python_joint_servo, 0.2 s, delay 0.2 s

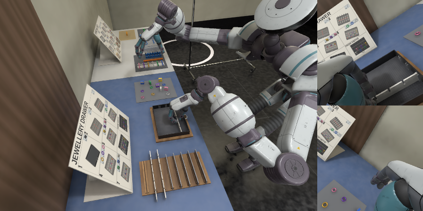R joints 114 52 -44 111 -115 103 -136, 746 -274 234, 0 0 -100, 100 0 0, 119, tips 21 -13 152, 30 130 154, 6 130 155. L joints 95 42 -52 125 41 -94 58, 718 96 30, 9 -3 -100, -99 10 -9, 0, tips 21 -48 152, 29 -66 154, 6 -67 154. Torso joints 279. Base. Camera 966 719 742, -17 -71 -68, -96 28 -5
right.servo_j([1.983, 0.907, -0.761, 1.933, -2.015, 1.791, -2.376])
right.gripper.move(0.119)
right.move_thumb(0.021, -0.013, 0.152)
right.move_index(0.030, 0.130, 0.154)
right.move_middle(0.006, 0.130, 0.155)
left.servo_j([1.665, 0.727, -0.916, 2.174, 0.713, -1.640, 1.005])
left.gripper.move(0.000)
left.move_thumb(0.021, -0.048, 0.152)
left.move_index(0.029, -0.066, 0.154)
left.move_middle(0.006, -0.067, 0.154)
torso.move(0.279)
base.move(0.000, 0.000, 0.000)

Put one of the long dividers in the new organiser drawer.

left.servo_j([1.663, 0.727, -0.917, 2.173, 0.711, -1.637, 1.005])
left.gripper.move(0.003)
left.move_thumb(0.021, -0.045, 0.153)
left.move_index(0.030, -0.067, 0.154)
left.move_middle(0.006, -0.069, 0.154)
